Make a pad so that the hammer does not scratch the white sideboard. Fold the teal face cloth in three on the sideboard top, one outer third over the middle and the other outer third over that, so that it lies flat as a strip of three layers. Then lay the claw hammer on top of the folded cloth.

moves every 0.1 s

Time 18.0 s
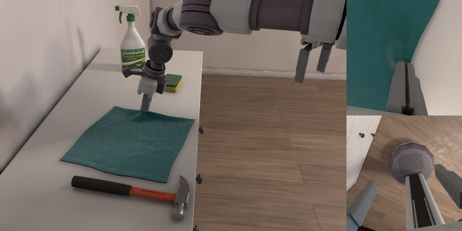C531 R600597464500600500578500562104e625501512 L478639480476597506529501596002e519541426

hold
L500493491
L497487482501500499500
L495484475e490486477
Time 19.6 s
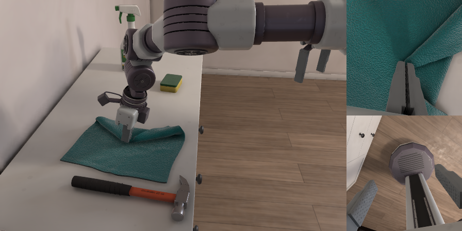C531 R600598464500600500578500562104e626501512 L467642442477597507529500596002e510539392

hold
hold
hold
L501498499500500500512
L501498499500500501516
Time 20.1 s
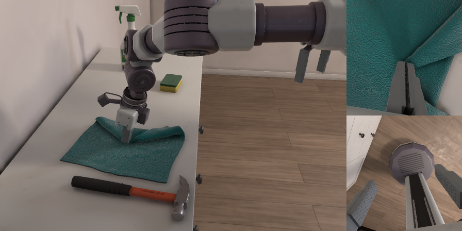C531 R600597464500600500578500562104e626501512 L467642442477597507529500596002e510540392

L501496498
L501494499500501500507
L502487501
L504481504499500498490
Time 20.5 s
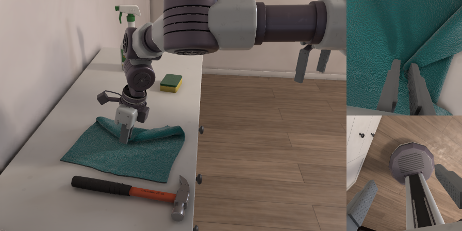C531 R600597464500600500578500562104e626501512 L467639442477597507530500596014e510538391

L509484516497500493500
L513493527496500488490
L514504530496500487500
L511512524497500489500
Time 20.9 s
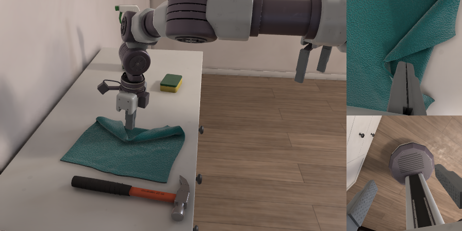C531 R600597464500600500578500562104e626501512 L471637451491600503529500596000e512538406

L505517514
L497517506500500500500
L485510503502499507500
L474502506504500512500
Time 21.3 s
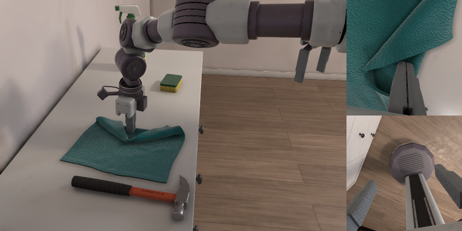C531 R600597464500600500578500562104e625501512 L469643456493600502529500596000e515544415

L468497507504500516500
L466495505504500517500
L465494500505500518500
L464494495506500518500
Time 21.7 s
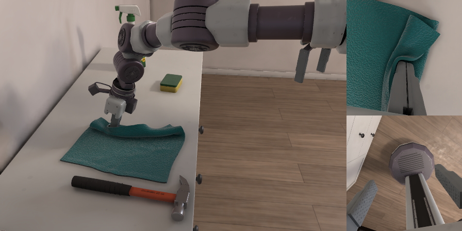C531 R600597464500600500578500562104e626501512 L454642458470595509529500596000e513545411

L465493489506500518500
L466491485505500518500
L467488481505500519500
L472486479505500517500
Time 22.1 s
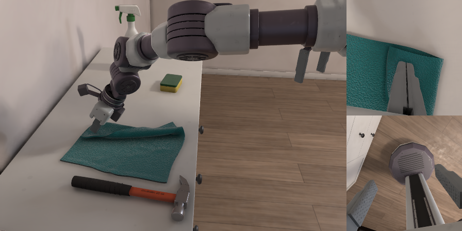C531 R600597464500600500578500562104e626501512 L441640454450586515529500596000e511546400

L485479480503500508500e497490477
L501474485500500497500
L517477493497500489500
L529486500495500484500
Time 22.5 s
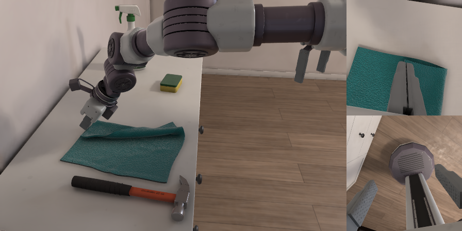C531 R600597464500600500578500562104e626501512 L438631446447583516529500596000e510539393

L538495506494500482500
L543502509494500481500
L546505510494500481500
L546504510495499481500
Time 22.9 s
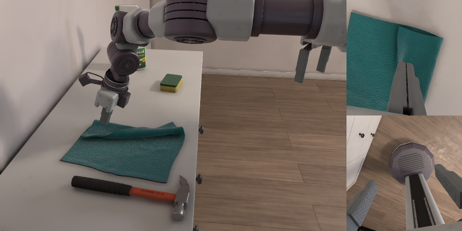C531 R600597464500600500578500562104e626501512 L451631449467594510530500595000e511536400

L547504510495499481500
L546505509494500482500
L540508508495500485500
L531513506497500488500
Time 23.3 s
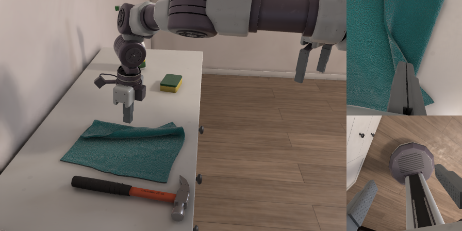C531 R600597464500600500578500562104e625501512 L471633453494600502529500596000e513537410

L519519502498500493500
L511522499
L512518496
L518512495
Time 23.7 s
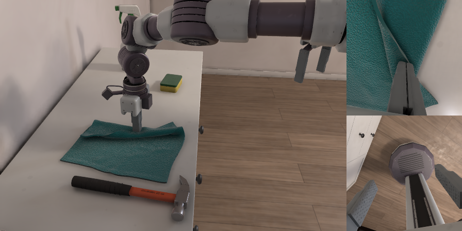C531 R600597464500600500578500562104e625501512 L476641454500600500529500596000e514542413

L524505493
L529500490
L530498485e494494476
L529497480
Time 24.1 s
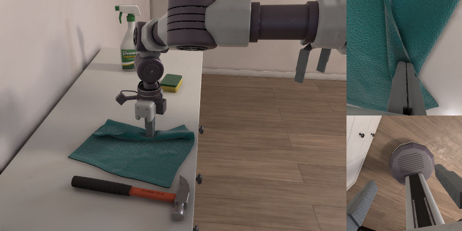C531 R600597464500600500578500562104e625501512 L487643449499600500529500596000e511541402

L528496476
L526496473500500499500
L522495471
L518492469
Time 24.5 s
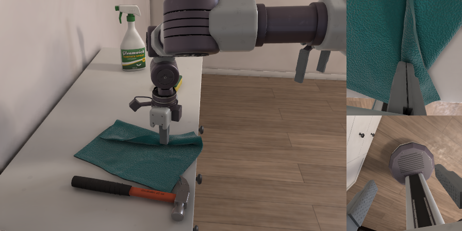C531 R600597464500600500578500562104e625501512 L497642438500600500529500596000e510539388

L513487469
L506483471500500500510
L490477481500500500507
L473474488500500500514
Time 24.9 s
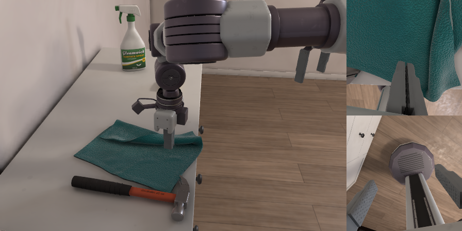C531 R600597464500600500578500562104e626501512 L498635427499600501529500596004e511536375

L460482488
L453494482500500501520e500496504
L450500478e499497509
L451501478500500502512e498500513
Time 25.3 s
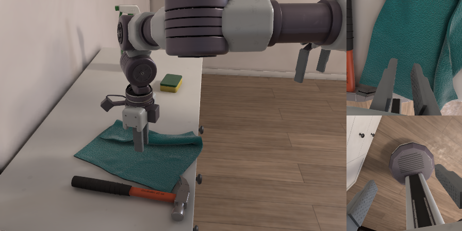C531 R600597464500600500578500562104e625501512 L479631420499600501529499596025e511534375

L456500481e497505517
L463500484500500502505e498506519
L476500489500500502500
L486499494
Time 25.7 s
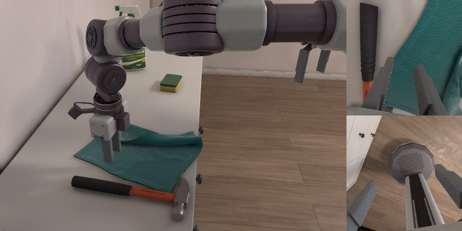C531 R600597464500600500578500562104e626501512 L463632414498600501529500596034e510535380

L494499497
hold
hold
hold
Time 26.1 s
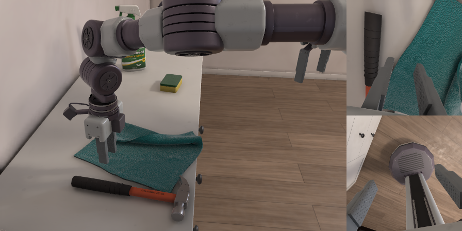C531 R600597464500600500578500562104e626501512 L461632413497600501529500596034e510536381

L503499509501501502500
L505499519502503504500
L507499532502504507500
L508499541503506509500
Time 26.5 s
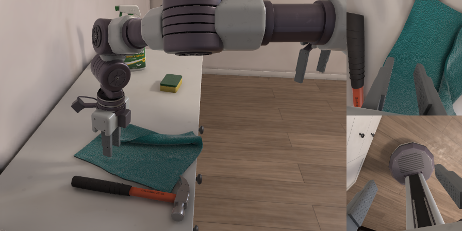C531 R600597464500600500578500562104e626501512 L462632423490599504534500594034e510536381

L509499549504507510500
L510499551505507511500
L510499551505507511500
L510499550505507511500
